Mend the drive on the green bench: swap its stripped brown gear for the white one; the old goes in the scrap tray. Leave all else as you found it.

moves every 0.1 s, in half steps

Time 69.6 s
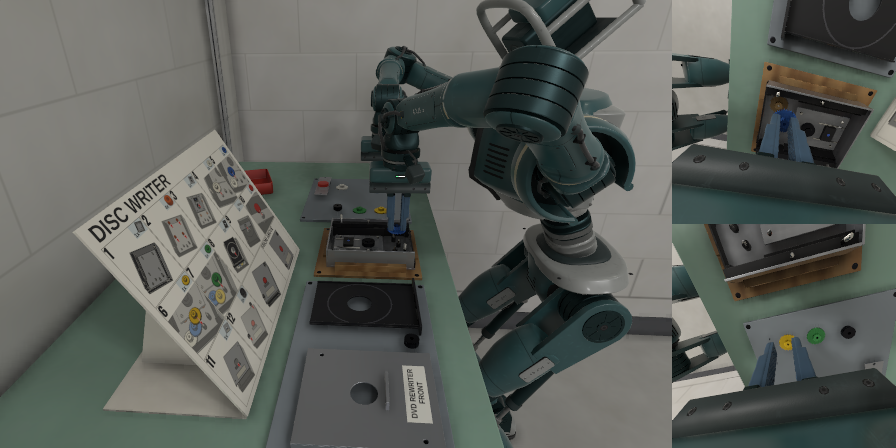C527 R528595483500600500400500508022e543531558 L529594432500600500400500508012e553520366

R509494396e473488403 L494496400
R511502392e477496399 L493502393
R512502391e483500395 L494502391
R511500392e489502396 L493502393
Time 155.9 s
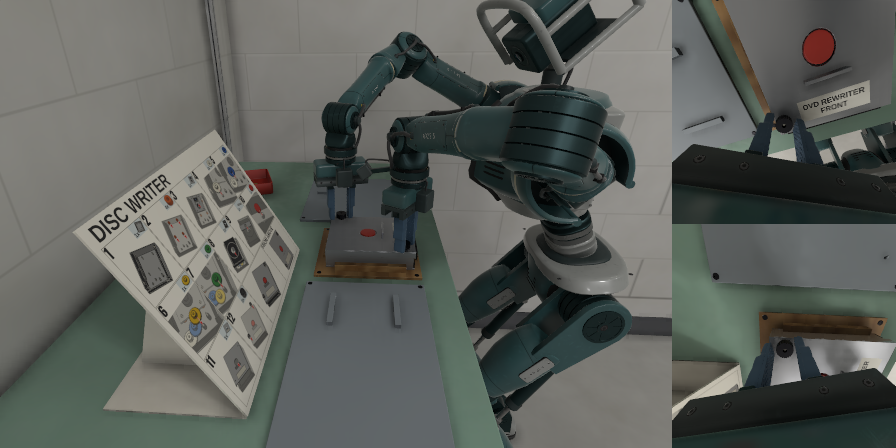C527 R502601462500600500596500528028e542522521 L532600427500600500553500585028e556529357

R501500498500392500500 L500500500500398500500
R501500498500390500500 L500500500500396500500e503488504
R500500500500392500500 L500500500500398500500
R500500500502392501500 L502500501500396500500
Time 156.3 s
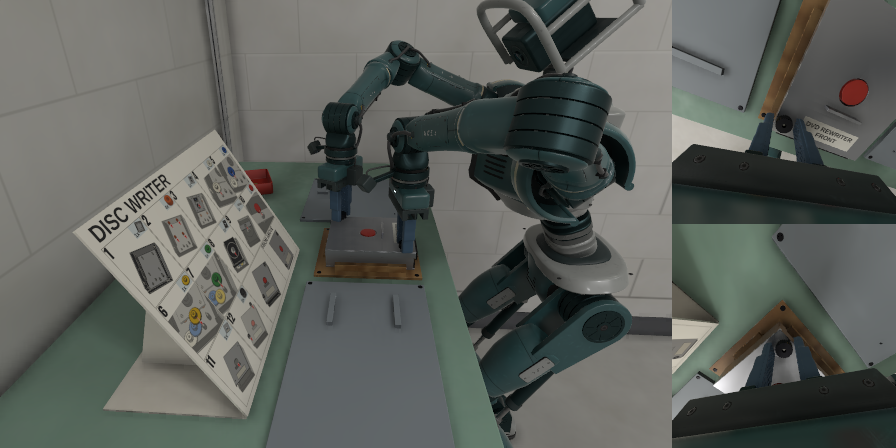C527 R502601462500600500547500588028e539526524 L532600427500600500481500598028e557526358

R500500500502394501500 L502500501498396499500
R500500500500392500500 L500500500498398499500e503484508
R500502500501392498500 L498500499500398500500
R500500500502394501500 L500500500500398500500
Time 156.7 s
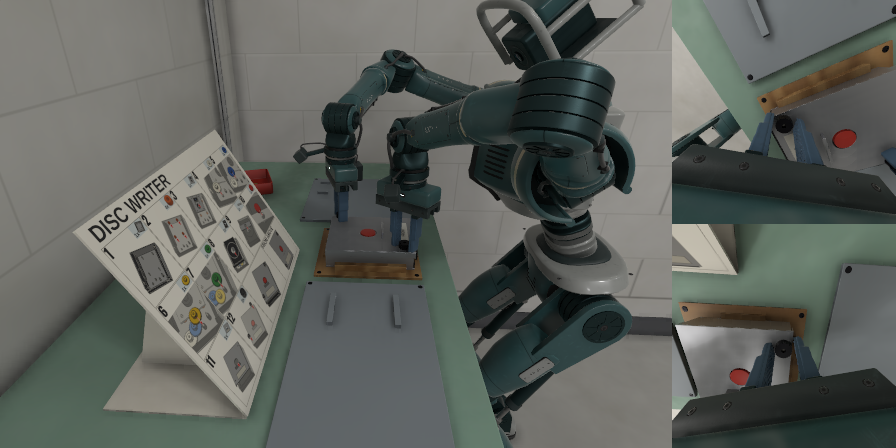C527 R502601462500600501471499596028e537531526 L533600427500600500419500559028e558522360

R500500500500394500500e495512506 L500500500500398500500
R500500500500390500500 L500500500498396499500e504482511
R500500500500392500500 L500500500498398499500
R501500498500392500500 L500500500500398500500
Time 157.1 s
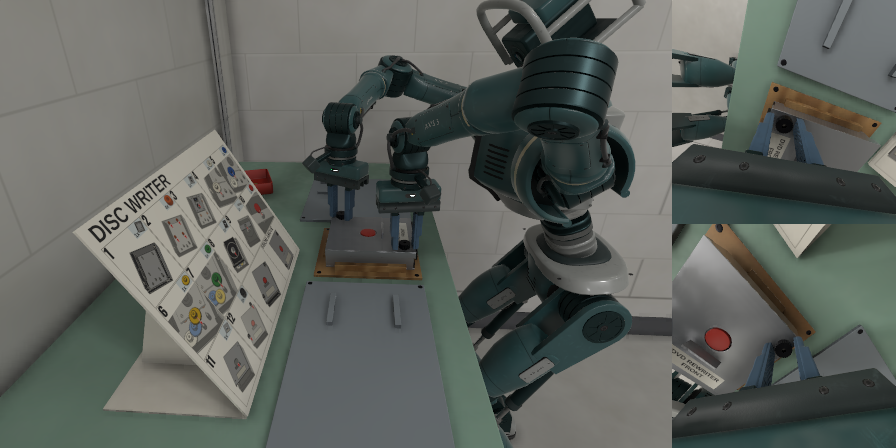C527 R502601462500600500416500554028e535534528 L533600427500600500400500496028e559518362

R500500500502394501500 L500500500499398502500
R500500500502392501500 L500500500500398500500
R500500500500394500500 L500500500500398500500e499496502
R500500500500392500500 L500500500500396500500e498500499
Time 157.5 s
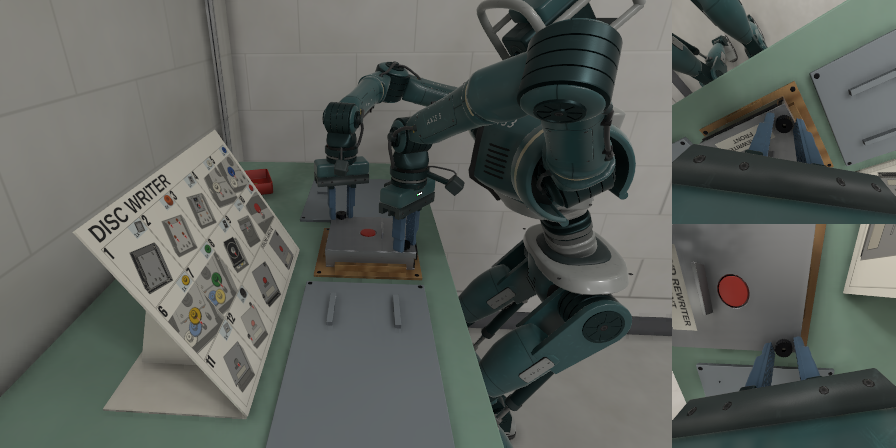C527 R502601462499600500402500479028e534538529 L533600427500600500430500429028e561514364

R500500500500392500500 L500500500500398500500e498502499
R500502500503392499500 L500500500498398499500e499500502
R500500500502394501500 L500500500500398500500e499506497
R501500498500392500500 L500500500500398500500e501502498
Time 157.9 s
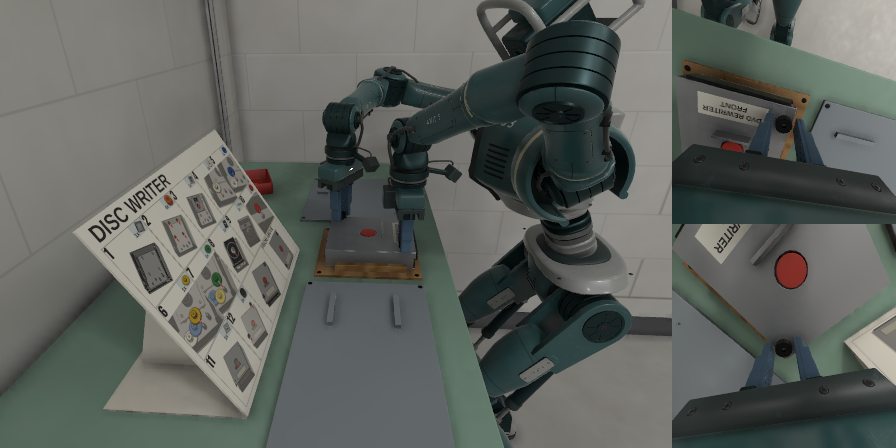C527 R502601462499600500454500411028e533541530 L533600427500600500506500400028e560514364

R501500498500392500500 L500500500500398500500e501496503
R500500500500392500500 L500500500500396500500e500500500
R500500500502392501500 L500500500500396500500
R500500500502392501500 L500500500500396500500e500502500
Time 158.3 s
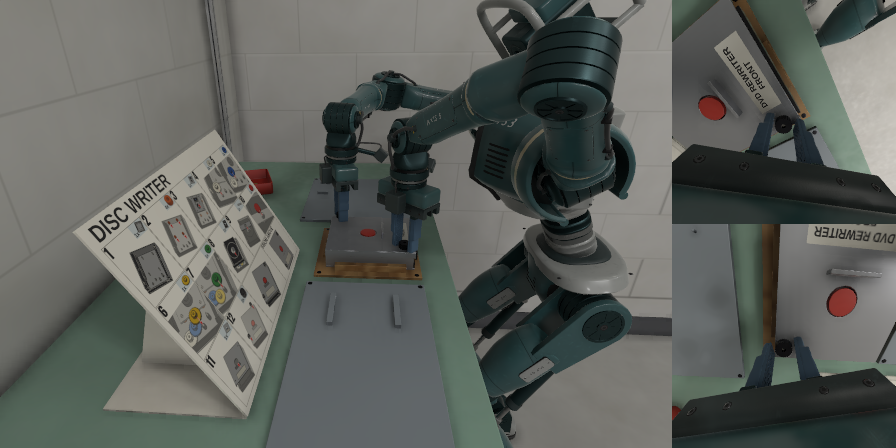C527 R502601462500600500530500405028e533544530 L533600427500600500573500431028e561513365

R500500500500400500500 L499498502500406500500e500502500
R500500500500436500500 L500500500500438500500
R500500500500476500500
hold
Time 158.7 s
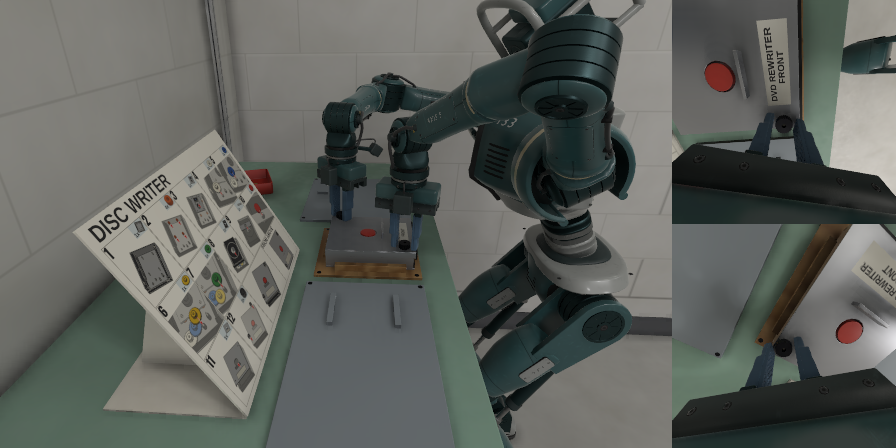C527 R502601462500600499564500423028e532545531 L533600427500600500592500462028e561513365

hold
R500500500500544500483 L500500500500542500483
R500500500500590500500 L500500500500584500500
R500500500500608500500 L500500500500602500500e491530482
